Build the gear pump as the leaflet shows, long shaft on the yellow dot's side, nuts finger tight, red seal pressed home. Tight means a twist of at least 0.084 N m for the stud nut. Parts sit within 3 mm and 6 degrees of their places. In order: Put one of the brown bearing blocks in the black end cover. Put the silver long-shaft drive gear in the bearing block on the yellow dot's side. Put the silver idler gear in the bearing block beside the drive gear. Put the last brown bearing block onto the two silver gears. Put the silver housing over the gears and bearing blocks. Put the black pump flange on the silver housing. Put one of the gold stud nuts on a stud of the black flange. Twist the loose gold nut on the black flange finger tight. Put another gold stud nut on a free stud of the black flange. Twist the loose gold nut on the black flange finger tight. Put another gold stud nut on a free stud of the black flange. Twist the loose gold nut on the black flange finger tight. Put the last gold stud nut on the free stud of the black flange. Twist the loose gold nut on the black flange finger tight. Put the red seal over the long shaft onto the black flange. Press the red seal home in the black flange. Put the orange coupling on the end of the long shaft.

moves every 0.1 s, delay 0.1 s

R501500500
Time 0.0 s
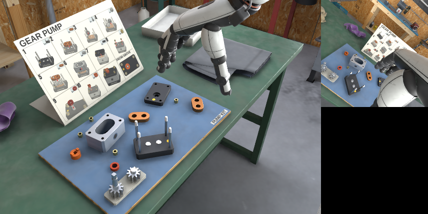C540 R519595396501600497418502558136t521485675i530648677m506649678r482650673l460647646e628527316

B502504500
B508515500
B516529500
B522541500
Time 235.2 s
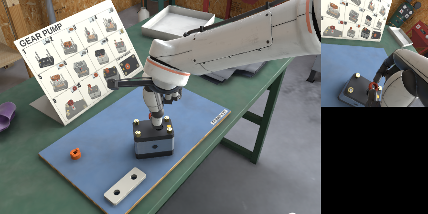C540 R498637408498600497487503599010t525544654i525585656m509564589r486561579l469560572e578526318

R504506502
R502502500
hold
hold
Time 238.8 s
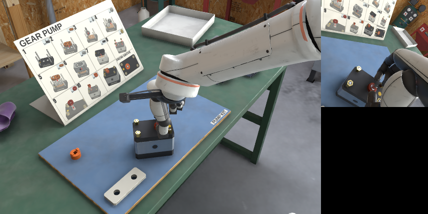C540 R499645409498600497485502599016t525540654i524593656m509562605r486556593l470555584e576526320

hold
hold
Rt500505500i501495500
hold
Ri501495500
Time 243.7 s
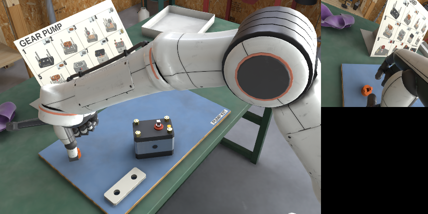C540 R439658400498600497480502598026t523534655i524599656m509562605r486557593l470555585e534545333

hold
R502507501
R502515501
R502520501
R502519500
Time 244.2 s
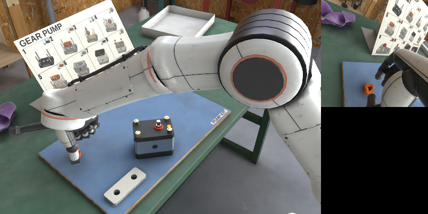C540 R439664401498600497479503598026t523534655i524599656m509562605r486557593l470555585e533547334

R501515500
R501511499
R501506499
R501501500
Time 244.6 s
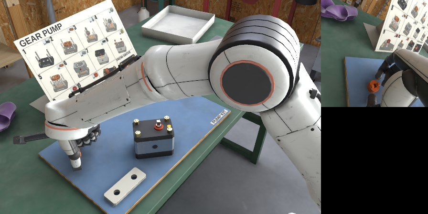C540 R439669401498600497480502598026t523534655i524599656m509562605r486557593l470555585e531549335

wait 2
Rt500504500i500497500
Rt501506500i501495500
Ri501495500
Rt501503500i501495500
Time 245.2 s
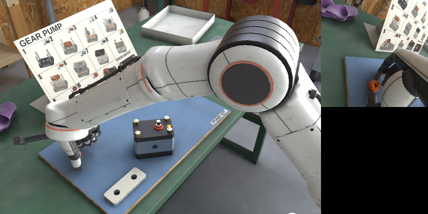C540 R439669401498600497480502598017t524539655i524594657m509562605r486557593l470555585e531549335

Ri500495500
Rt500502500i500495500
Rt500502500i500495500
Rt500503500i500498500
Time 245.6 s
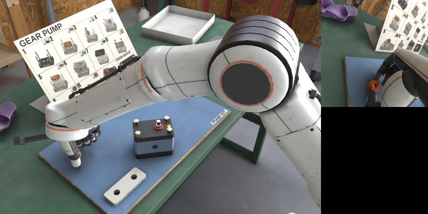C540 R439669401498600497480502598013t525541655i525590657m509562605r486557593l470555585e531549335

Rt500500499i501498499
Rt500503498i501496497m500500497r500501497l501501497
Rt500506497i501493496m500499495r500500496l501501496
Rm500500495r500500496
Rt501507498i501493498m500500495r500500496l501501496
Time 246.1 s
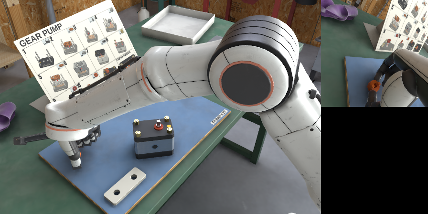C540 R439669401498600497480502598012t524542654i525588655m509561600r486557590l470556581e531549335

Rm500500496r500500496
Rm500500496r500501496l500501497
Rm500500496r499501496l500501497
Rm500500496r499501496l500501497
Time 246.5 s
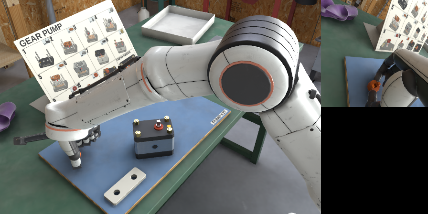C540 R439669401498600497480502598011t524542654i525588656m509562595r486558585l470557577e531549335

R501498500m500500496r500501496l500501497
R501491500
R500481500m500502498r500502498l500501498
R500470501
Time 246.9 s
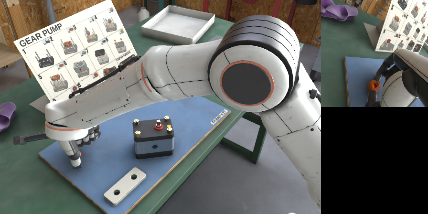C540 R439667401498600497480502598012t524542654i525588656m509562591r486559581l469559574e532547334

R503463501
R512457502500502500500m500501499r499502499
R524458503500505499500
R534468504500511499500
